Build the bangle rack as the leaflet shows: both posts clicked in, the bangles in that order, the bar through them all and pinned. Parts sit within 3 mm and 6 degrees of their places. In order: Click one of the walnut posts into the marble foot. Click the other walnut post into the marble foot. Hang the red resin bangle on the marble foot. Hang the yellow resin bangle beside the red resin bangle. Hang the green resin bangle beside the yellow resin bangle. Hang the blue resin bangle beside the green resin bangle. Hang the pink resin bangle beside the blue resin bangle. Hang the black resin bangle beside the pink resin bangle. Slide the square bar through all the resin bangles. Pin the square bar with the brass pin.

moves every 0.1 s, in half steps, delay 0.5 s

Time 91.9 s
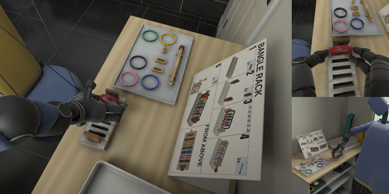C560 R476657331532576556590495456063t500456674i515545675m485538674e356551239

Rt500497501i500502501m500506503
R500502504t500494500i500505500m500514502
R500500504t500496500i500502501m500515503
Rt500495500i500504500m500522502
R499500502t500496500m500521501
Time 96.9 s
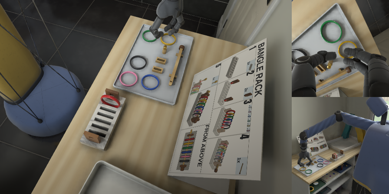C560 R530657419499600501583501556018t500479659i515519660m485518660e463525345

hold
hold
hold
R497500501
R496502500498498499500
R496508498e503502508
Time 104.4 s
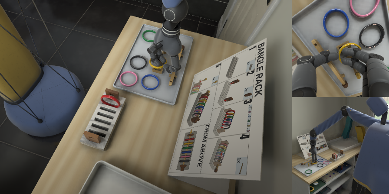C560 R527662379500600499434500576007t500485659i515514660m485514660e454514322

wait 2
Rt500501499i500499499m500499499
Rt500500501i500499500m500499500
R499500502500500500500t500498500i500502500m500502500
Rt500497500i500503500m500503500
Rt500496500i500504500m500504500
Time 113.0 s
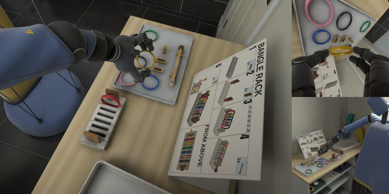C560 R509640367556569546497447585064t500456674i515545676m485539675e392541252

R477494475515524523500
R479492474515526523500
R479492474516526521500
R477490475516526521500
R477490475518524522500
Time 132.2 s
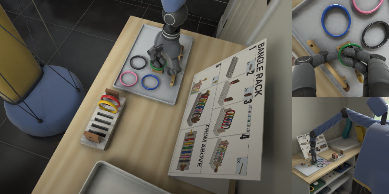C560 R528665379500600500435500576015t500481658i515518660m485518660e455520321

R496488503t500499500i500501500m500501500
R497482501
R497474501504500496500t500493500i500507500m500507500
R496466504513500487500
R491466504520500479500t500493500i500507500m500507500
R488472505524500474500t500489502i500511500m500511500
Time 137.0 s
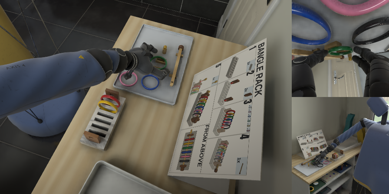C560 R523662384559561552442487580076t500451676i515549678m485549678e411555264

Rt500507499i500493499
Ri500492499
Rt500505499
hold
hold
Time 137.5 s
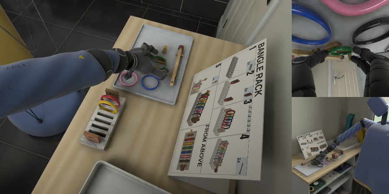C560 R523662384559561552442487580066t500455675i515545676m485542676e411555264

R499494502
R499490502
R499484502
R499476502
R496462500
R493448496502500501500e487470489
R490436493
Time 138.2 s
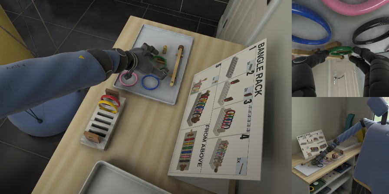C560 R523661384559561552442487580063t500456674i515546676m485539675e411555264

R486434488503504504500
R479448483507512513500e474468480
R477458475513520518500
R476476472516524521500
R477486470517526524500
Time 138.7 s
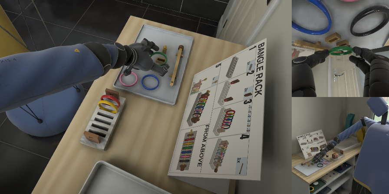C560 R522654383559561553442487580063t500456674i515546676m485539675e409550263

R476490472517526524500
R478492473515526523500e475494483
R476492472516526521500
R475490474516524521500
R474492471515524523500
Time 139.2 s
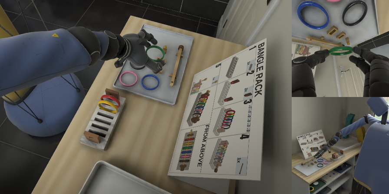C560 R517642378559563551453476585063t500456674i515546676m485539675e402543257

R477488470515526523500e474490485
R476490472517526524500
R476492472518526522500
R476494472516524521500e473494487
R477490470515524523500
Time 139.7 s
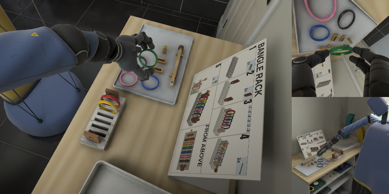C560 R510640369557567547484453587063t500456674i515546676m485539675e394542253

R478490473515526523500
R478492473515526523500
R478492473516524521500
R478490473518526522500
R476492472517526524500
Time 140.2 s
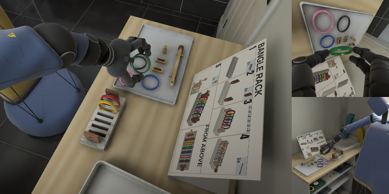C560 R505639362554571545513440579063t500456674i515546676m485539675e386540249

R479492471515524523500
R479492471515524523500
R477492470516526521500e470492492
R476492472516526521500
R476492472516524521500
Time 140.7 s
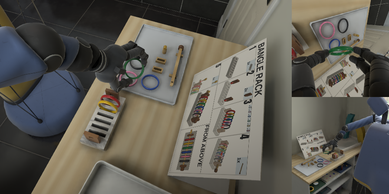C560 R498637353549575544546435560063t500456674i515546676m485539675e378539245

R477492470517524524500
R477492470517526524500
R479490471515526523500
R479490471516524521500
R476492472516524521500
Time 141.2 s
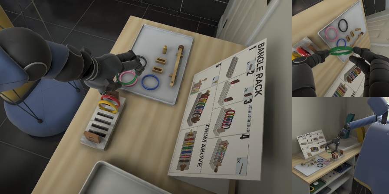C560 R492635345544578545571439536063t500456674i515546676m485539675e371538243

R473492473517526524500e467500490
R475490474517526524500
R476490472516524521500
R477492470516524521500
R477490470516526521500
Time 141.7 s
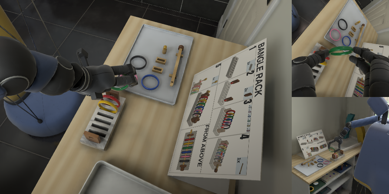C560 R486634336539579548587452508063t500456674i515546676m485539675e362538240

R477492470515526523500
R476496472517524524500
R479512474516522521500e474506494
R484528479513518515500
R490540488506512510500
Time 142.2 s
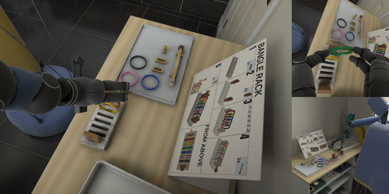C560 R479632328534578552594472480063t500456674i515546676m485539675e353539238

R496544496
R496548503500500500500
R496548504
R496542503e505514503
R498536504
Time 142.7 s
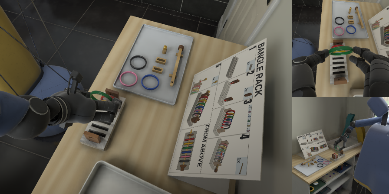C560 R473635320531577556590495458063t500456674i515546676m485539675e346541237

R500526504
R498518504
hold
hold
hold
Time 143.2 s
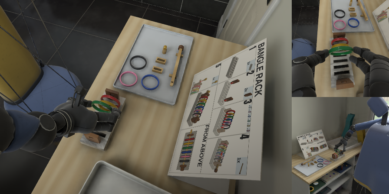C560 R472647320531577557590497456063t500456674i515546676m485539675e347546237

hold
hold
hold
R501498503
R500500504
R500502504497500501500
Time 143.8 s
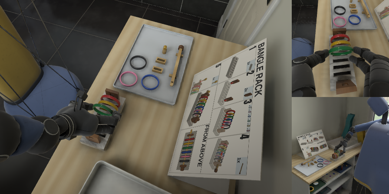C560 R473652320531577556590496456063t500456674i515546676m485539675e348547238

R500502504496500500500
R500502504496498500500
R499506506
R500508504
R498508504
R499506502
R499506502
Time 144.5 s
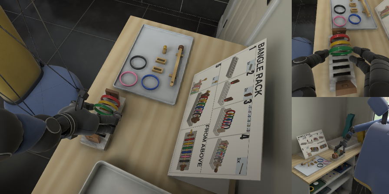C560 R473652320531577556590496456063t500456674i515546676m485539675e349547238

R501504503
hold
R499498502
hold
hold
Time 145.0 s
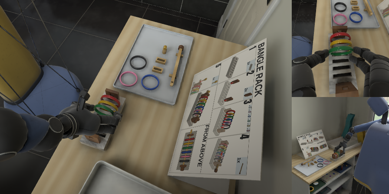C560 R473655321530578555590496457063t500456674i515546676m485539675e351548238

hold
hold
Rt500504499i500494499
Rt500501500i500498500
Rt500499501i500501501m500501501
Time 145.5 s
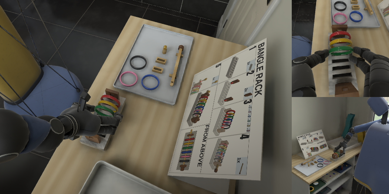C560 R473656321530578555590496457063t500456674i515546676m485539675e351548238

Rt500498502i500502502m500502502
hold
Rm500502502
Rt500497501i500503501m500504502
Rt500494500i500505500m500511501
R501498503t500495500i500503500m500512501
R501498503t500494500i500503500m500517501
R499496502i500502500m500511500
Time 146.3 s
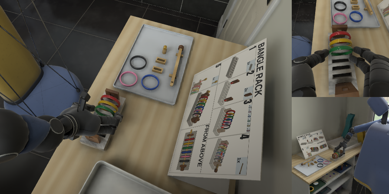C560 R473656321530578555590496457067t500454676i515548677m485539676e351548238

R499490502t500497500m500504500
R498486504m500499500
R498480504t500499500m500497500
R499474502
R499472502e499486497
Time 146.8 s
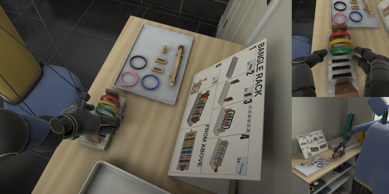C560 R473656321530578555590496457081t500448677i515552678m485551679e351548238

R498474504499500502500
R498478504
R499486502
R499494502
hold
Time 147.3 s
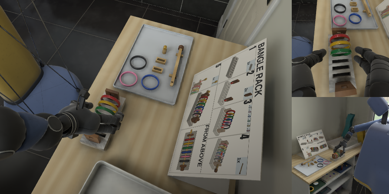C560 R473652321530578555590496457086t500445677i515553678m485554679e350547238

hold
R499490502
R499480502
R498464504
R500452504498498499500t500501500
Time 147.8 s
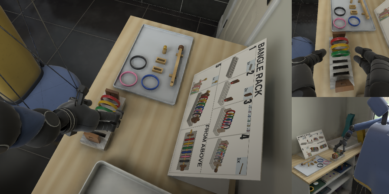C560 R473648321530578555590496457086t500445677i515553678m485553678e350545238

R507446508497490496500t500504500i500497500m500498500
R513450513496478494500t500503500m500497500
R520466519495470493500m500498500e545476509
R523482521491466491500t500502500i500497500m500497500
R523496521491464491500t500503500i500498500m500499500
R521500520491464491500t500506500i500496500m500496500
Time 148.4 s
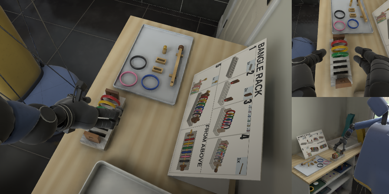C560 R473642321530579554590496457086t500445677i515553678m485553678e349543238

R522500518491464491500t500501500i500499500m500500499
R523500521492464489500t500503500i500497500m500497500e562480520
R522502522492464489500t500501498i500497498m500497499
R521502520491464491500t500503500i500498500m500498500
R521502521491464491500t500505499i500496500m500496500
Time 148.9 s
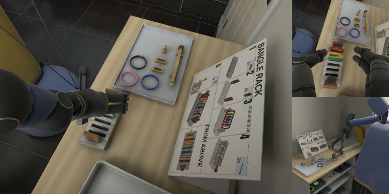C560 R478635324522580556597488479079t500449677i515550678m485551678e360537240

R521502520491466491500t500504493i500496493m500494492
R521500520492464489500t500501499i500498499m500497499
R521500521490464488500t500499496i500500496m500499496e562472533
R521502521489464490500t500501496i500500499m500500499
R523498521491466491500t500502498m500498498
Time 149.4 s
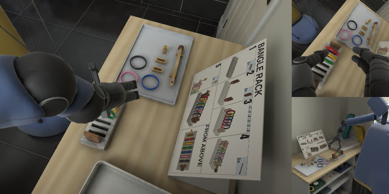C560 R484636329509583556596478517070t500454676i515545677m485547678e376532245

R521500520491466491500t500500498i500498495m500498495
R521502520491464491500t500503494i500496493m500496493
R521502521489464490500i500496492m500497492
R522500522490464488500t500503494i500496492m500496492e556472544
R521502521492464489500t500501497i500497494m500496494
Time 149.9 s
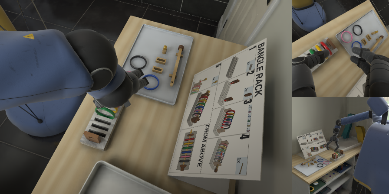C560 R490637334499586550582472549063t500457671i515542673m485542673e392526253

R521502521491464491500t500501497i500496496m500496496
R521502521491466491500t500502497
R521500520490466488500t500503497i500496499m500496499
R521500520490464488500t500503498i500497500m500497500e544472547
R521500521492464489500t500504499i500496500m500496500
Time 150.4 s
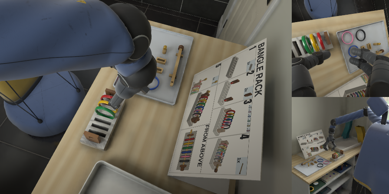C560 R496639338492590542559470575053t500461664i515536664m485537664e407519263

R520500523491464491500
R519502521491466491500t500503500i500496500m500496500
R522500522490466488500i500499500m500499500
R521502520490464488500t500504499i500498499m500498499e536478549
R521502521492464489500t500505500i500497500m500497500
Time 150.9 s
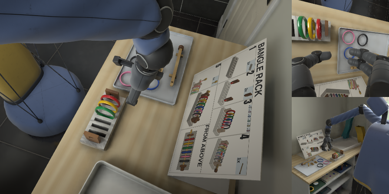C560 R502640343488594532527473592044t500465659i515531660m485531660e420512274

R518500522492464489500i500496500m500496500e531492540
R518500522490464488500t500504501
R521502521490464488500t500503500i500496500m500496500e526504533
R521502521491466491500t500503500
R519504521491466491500t500503500i500496500m500496500
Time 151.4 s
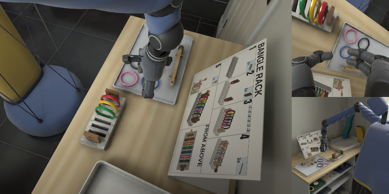C560 R508641348488597520493479598036t500469658i515527660m485528660e429506287

R521506521492464489500t500503500e521516521
R518514522492464489500t500504500i500497500m500497500e521530513
R516528517492468489500t500501500i500500501m500500501
R514542516493474492500t500501499i500499500m500499500
R508552511496484496500t500502500i500499500m500499500
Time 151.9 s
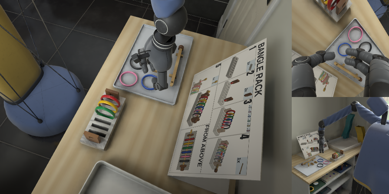C560 R514642352492599509460488591025t500475658i515522660m485522660e436503296

R503552504497494496500t500501499
R497548501t500503499i500497499m500497499e506552492
R495540502t500501500i500499500m500499500e504560484
R495530502t500502499i500498499m500498499
R499516502t500500501i500501500m500501500
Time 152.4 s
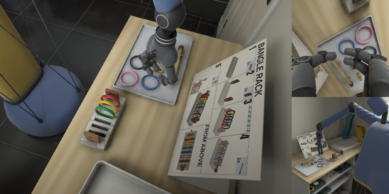C560 R519649357499600501434498575019t500478658i515520660m485520660e442507302

hold
Ri500501501m500501501
hold
R499498502
hold
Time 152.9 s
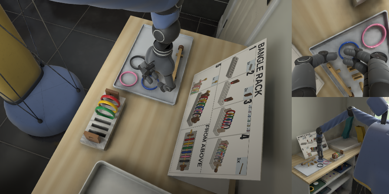C560 R519661357500600500432500573014t500481658i515517660m485518660e444518301

R499500502
R498502504
R498506504
R500510504
R499512502
R499514502
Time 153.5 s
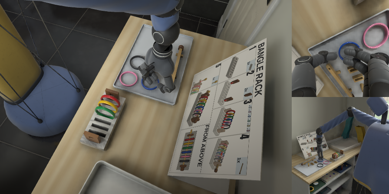C560 R519662357500600500432500573015t500481659i515518660m485518660e444519301

R498512504
R498508504
R498502504
R498500504
hold
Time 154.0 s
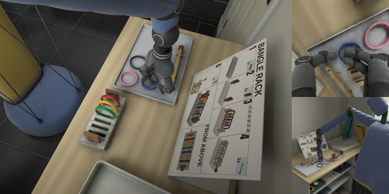C560 R520665357500600500432500573015t500481659i515518660m485518660e445521302

R499498502
hold
hold
Rt500505500i500495500m500495500
hold
